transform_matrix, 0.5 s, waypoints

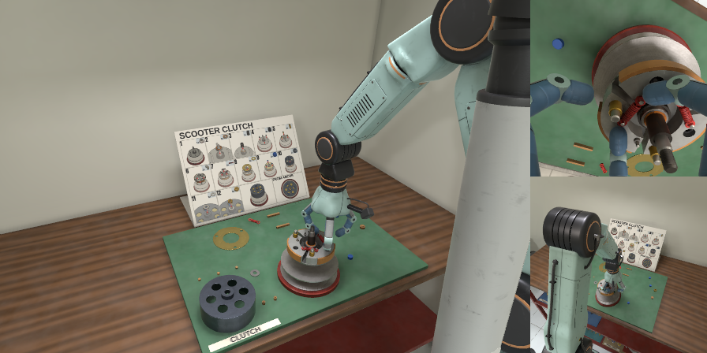R 372 40 114, 0 0 -100, 9 100 0, 48, tips 0 -32 133, 28 16 133, -28 16 133. Base. Camera -172 471 654, 79 -38 -48, -42 -91 1
matrix: -0.996 0.086 -0.002 0.372 0.086 0.996 -0.003 0.040 0.002 -0.003 -1.000 0.114; gripper: 0.048; thumb: 0.000 -0.032 0.133; index: 0.028 0.016 0.133; middle: -0.028 0.016 0.133
base: 0.000 0.000 0.000

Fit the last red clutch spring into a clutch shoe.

matrix: -0.996 0.086 -0.002 0.372 0.086 0.996 -0.003 0.040 0.002 -0.003 -1.000 0.116; gripper: 0.053; thumb: 0.000 -0.034 0.135; index: 0.030 0.017 0.136; middle: -0.030 0.017 0.136
